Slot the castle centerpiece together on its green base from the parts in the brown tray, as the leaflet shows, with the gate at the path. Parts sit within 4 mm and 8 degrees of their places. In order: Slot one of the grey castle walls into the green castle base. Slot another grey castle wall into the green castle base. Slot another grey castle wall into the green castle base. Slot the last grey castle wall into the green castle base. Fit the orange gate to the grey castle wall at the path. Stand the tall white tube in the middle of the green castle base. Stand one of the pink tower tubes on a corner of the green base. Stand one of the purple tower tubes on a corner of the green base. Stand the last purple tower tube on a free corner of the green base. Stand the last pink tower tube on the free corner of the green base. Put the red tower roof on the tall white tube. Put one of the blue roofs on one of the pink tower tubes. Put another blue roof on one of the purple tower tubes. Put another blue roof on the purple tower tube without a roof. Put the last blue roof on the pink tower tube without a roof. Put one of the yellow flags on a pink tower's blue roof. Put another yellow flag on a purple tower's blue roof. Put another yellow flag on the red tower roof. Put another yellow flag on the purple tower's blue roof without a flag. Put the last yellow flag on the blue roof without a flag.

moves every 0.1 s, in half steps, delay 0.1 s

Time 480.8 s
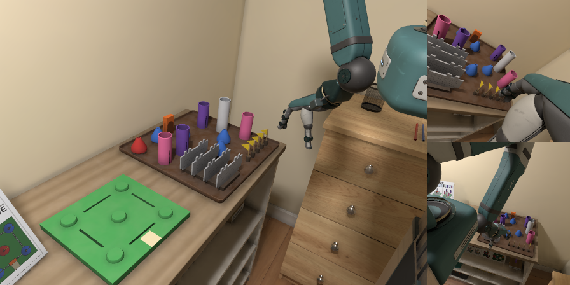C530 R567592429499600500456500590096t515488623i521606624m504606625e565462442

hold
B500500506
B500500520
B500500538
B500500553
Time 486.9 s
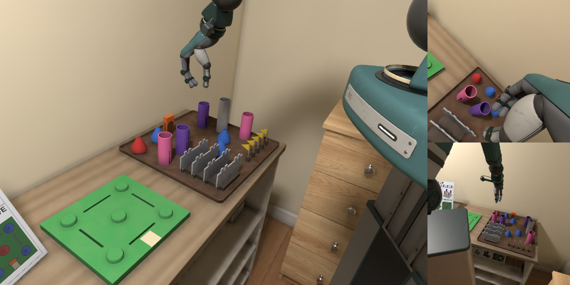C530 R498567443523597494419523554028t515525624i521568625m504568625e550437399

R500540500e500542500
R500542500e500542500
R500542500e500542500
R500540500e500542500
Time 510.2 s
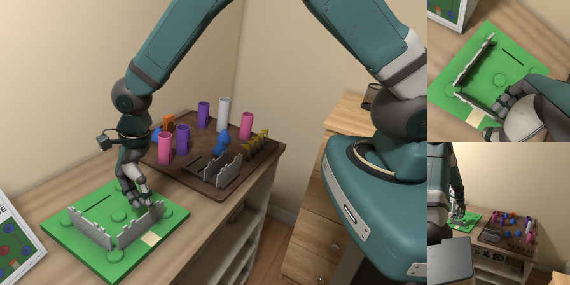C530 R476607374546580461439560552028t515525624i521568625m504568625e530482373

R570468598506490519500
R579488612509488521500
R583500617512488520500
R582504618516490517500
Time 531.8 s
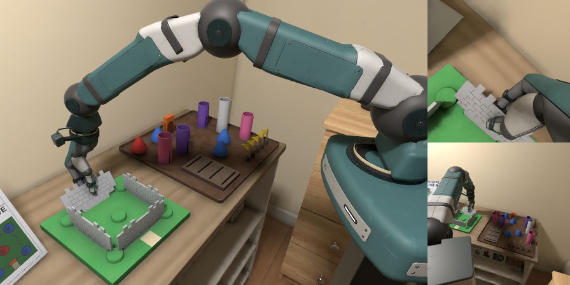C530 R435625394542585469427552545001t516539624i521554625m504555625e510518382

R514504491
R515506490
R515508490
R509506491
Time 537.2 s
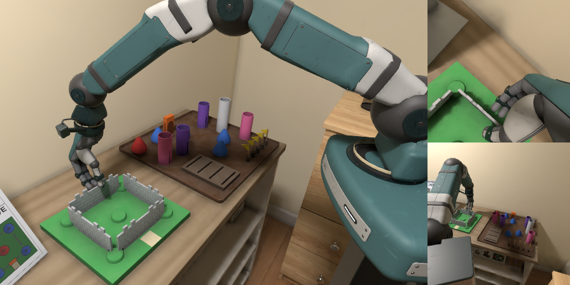C530 R439616391542586469427552545027t515526624i522568625m504568625e513508381

R500482500
hold
hold
Rt500498500i499502500
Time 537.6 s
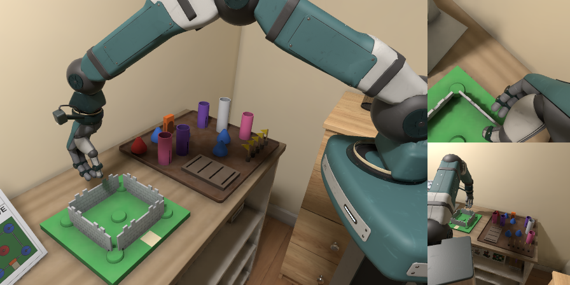C530 R439611391542585469427552545027t515526624i522568625m504568625e515505381

Rt500491501i499511502m500492494
Rt500478502i497525502m501481478
Rt500470500i495530499m501477461
Rt500472497i495525496m500486460
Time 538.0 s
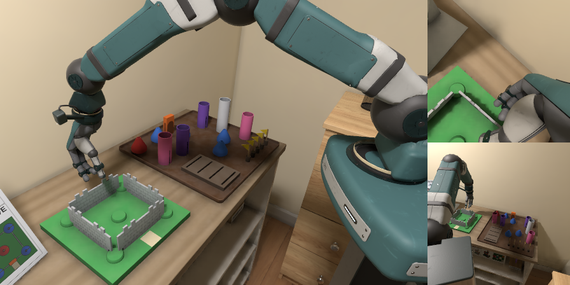C530 R439611391542585469427552545050t515505627i519592628m505548602e515505381

Ri498514496
Ri498506498m501500489
Ri499502499m501500496
hold
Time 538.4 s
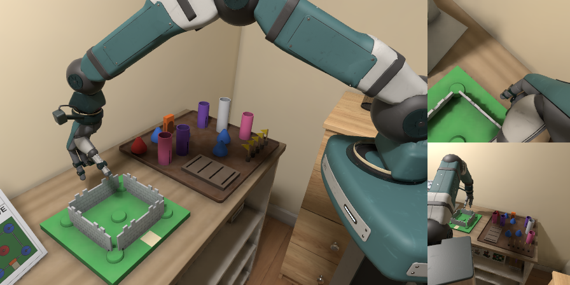C530 R439611391542585469427552545070t515489623i516604624m506544576e515505381

hold
hold
R511492535501500503500t500513502i500491501
R522484573503500506500t500517502i500487501
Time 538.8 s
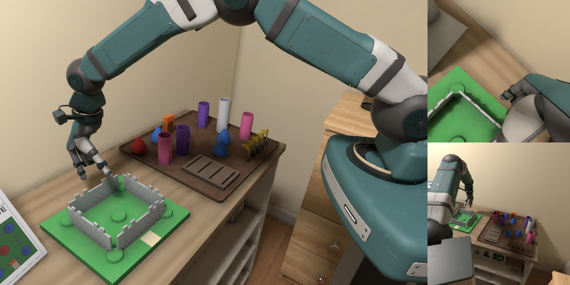C530 R440611392542586469427552545069t515489623i515602625m506544575e515505381

R532476606504502509500t500514501
R538476620507502508500t500510499
R540476630509500509500t500509500i500494499
R542480638509500509500t500512500i500490500
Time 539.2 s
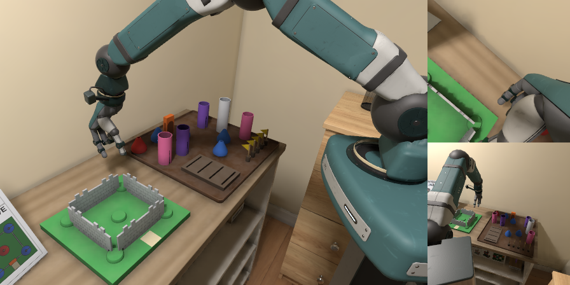C530 R446606414536589473424545547044t515507624i515589626m506544575e520500389

R543484641511500508500t500510500i500490500
R545490642511500508500t500502500i500495500
R544496643512500507500t500502500i500495500
R545502642512498507500t500497500i500499500
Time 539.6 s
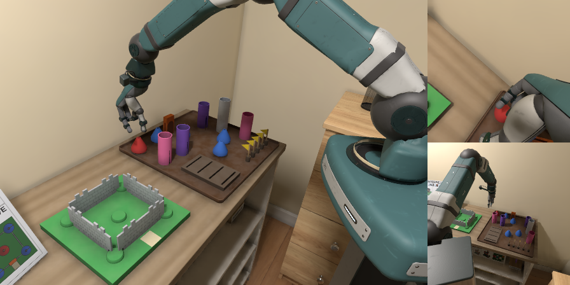C530 R455603443531593480422537550030t515516625i515579626m506544575e527498401

R543508641513498505500t500502499i500496499m500500498
R543510641515498506500t500502500i500498500m500500499
R541516631514498503500t500503500i500496500m500500499
R538518620514496503500t500503500i500496500m500500498
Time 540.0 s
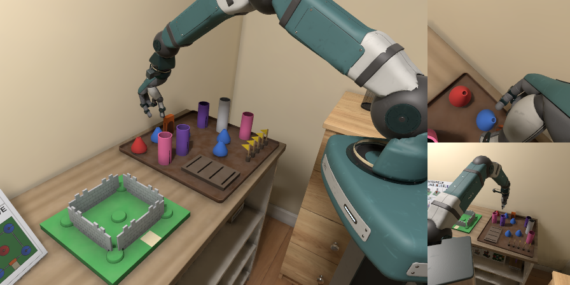C530 R465606476528596490420529553027t515518624i515575626m506544573e533506416

R532516601512496502500t500501500i500501500m500500501
R526514579511498501500i500502500
R514508546
R507502517
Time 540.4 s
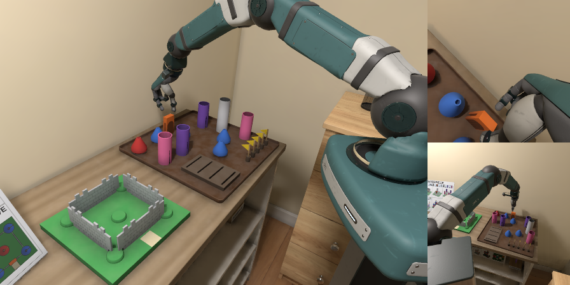C530 R470608492527596497419525553026t515519624i515575626m506544574e535513423

R501500503502500501500
hold
R500500500
R500504500
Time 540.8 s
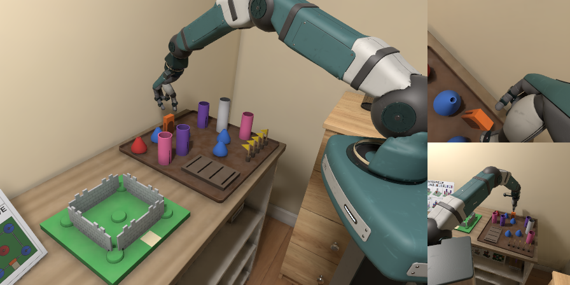C530 R470609493527596497419524553026t515519624i515575626m506544574e535513423

R500520500
R500540500500502500500
R499548502
R500544500
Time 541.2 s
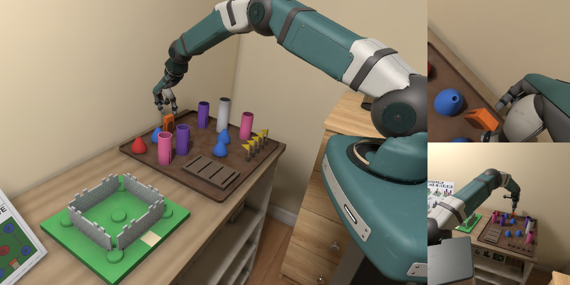C530 R470614493527596497419524554026t515519624i515575626m506544574e535516424

R500528500
R500514500
hold
hold
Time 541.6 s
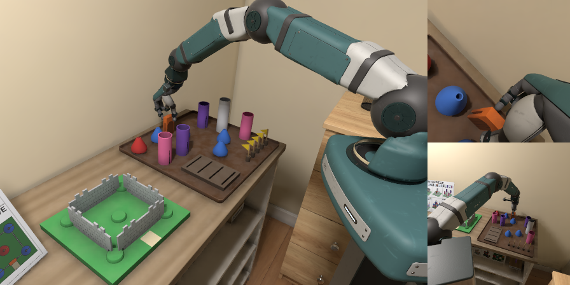C530 R470619493526596497419524554026t515519624i515575626m506544574e534520425

Rt500505500i500495500
hold
Rt500505500i500495500
Rt500505500i500494500
Rt500504500
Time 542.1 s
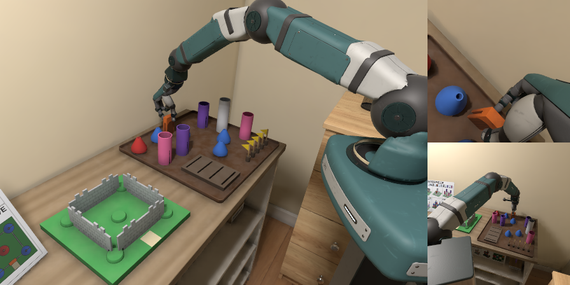C530 R470619493526596497419524554018t515524625i515570626m506544574e534520425

Rt500504500i500494500
Rt500505500i500494500
Rt500505500i500494500
Rt500505500i500494500
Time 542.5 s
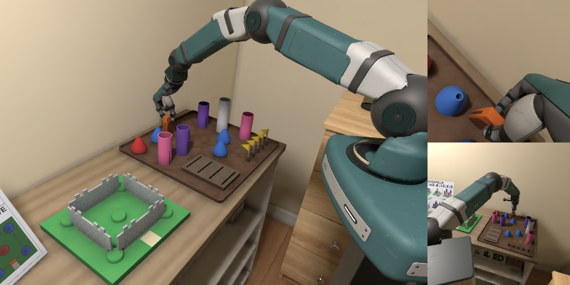C530 R470619493526596497419524554009t515529625i516563626m506544574e534520425

Rt500501500i500498500
Rt500504498i501495498m500500499
Rt501508497i502491496m500500497
R501498498t501511497i502489496
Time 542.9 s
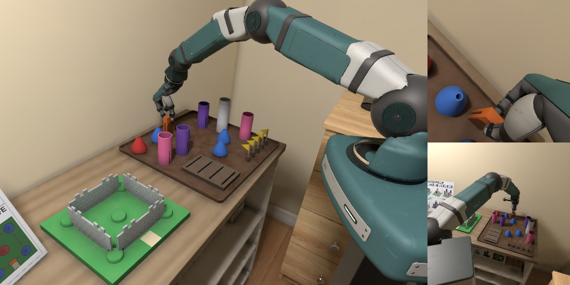C530 R470619493526596497419524554007t515530624i516560626m506544574e534520425

R501488498m500500497
R500476500i501491497m500500497
R500464500m500500497
R500462500m500500497
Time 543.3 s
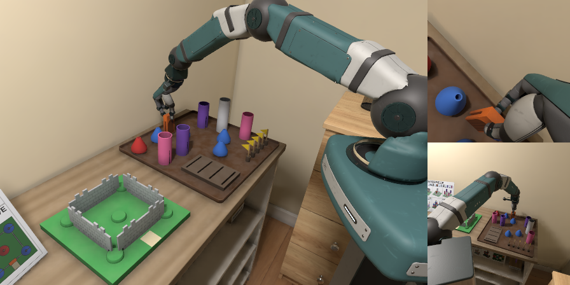C530 R470617493526596497419524554005t515531624i516560625m506544570e534518424

R500474500
Rm500500497
hold
Rm500500497
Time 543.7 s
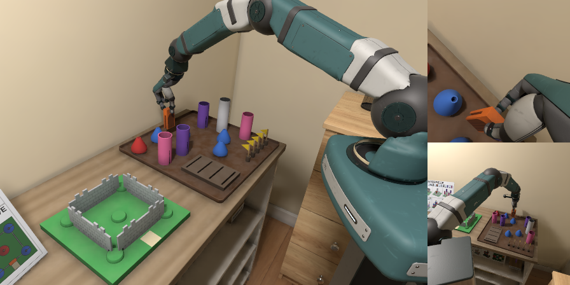C530 R470612493526596497419524554005t515531624i516560625m507544567e535515423

R501496498t500508498m500500497
R502472483499502502500t500507498i501493498
R503446465498504504500t500505499i501494499m500501499
R505432435497504505500i501495499
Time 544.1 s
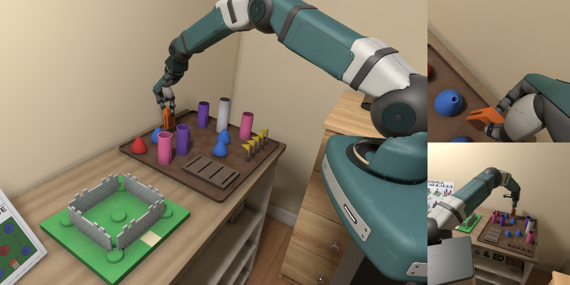C530 R470608491526597496420523555006t515531624i516560625m507544563e536509421

R506432408497504505500t501504499i501495499m500500502
R507436388496506507500
R509442378494506508500t501503499i500496498m500499503
R511450370494506508500
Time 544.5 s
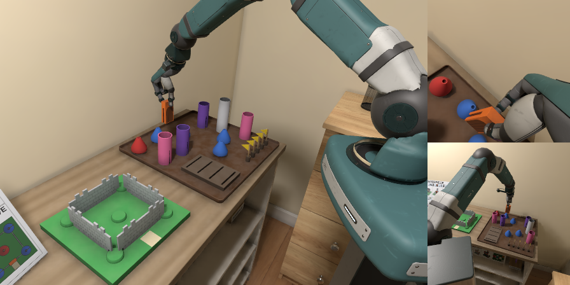C530 R471594471520598494421520557006t515531624i516560626m507544565e541488408

R511462365492506507500i500497499m500500502
R509478360492504507500
R507492359492502507500m500500502
R507502359492500507500
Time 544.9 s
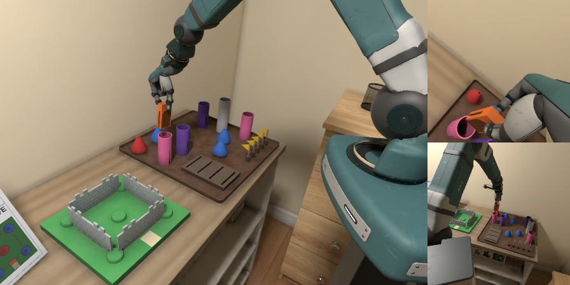C530 R473588443514598489421518559006t516531624i515561625m507544567e547474393

R508510357491500509500t500502500
R508514357489498508500
R506516356489496508500
R506516356490494506500t500503499
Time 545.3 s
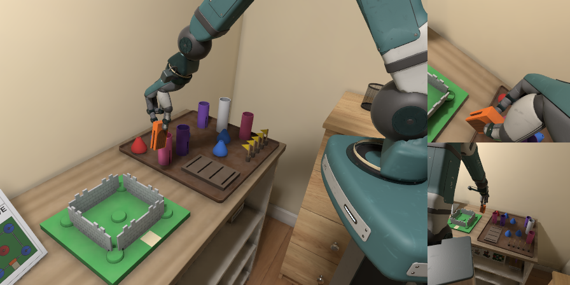C530 R475589418508598484420516558007t516530624i515561625m507544568e550469385

R508516357488494505500
R507516368488494505500
R504520382490492506500
R502526408493494505500
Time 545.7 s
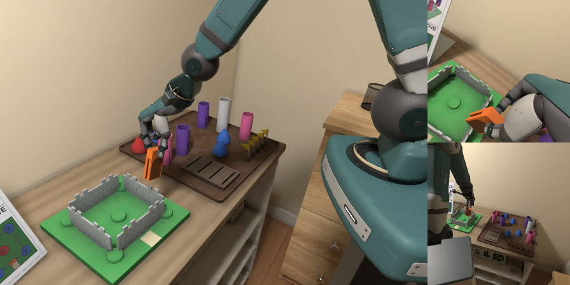C530 R477592390505597477417516553006t515531624i515561625m507544568e551467375

R502528433494496503500
R501520460496498500500
hold
hold
